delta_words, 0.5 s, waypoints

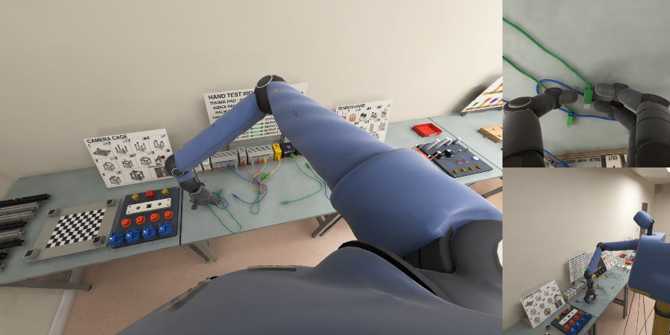R -238 853 415, 10 99 11, -97 7 22, 25, tips 0 -24 159, 15 23 160, -15 23 161. Base. Head -12 52. Camera 879, 0 79 61, 100 0 0

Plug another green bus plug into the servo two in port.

R left 3 down 16 away 2 tipnear 1 ccw 1 tipleft 2 close 1t500500500i500500500m500500500 B500500500
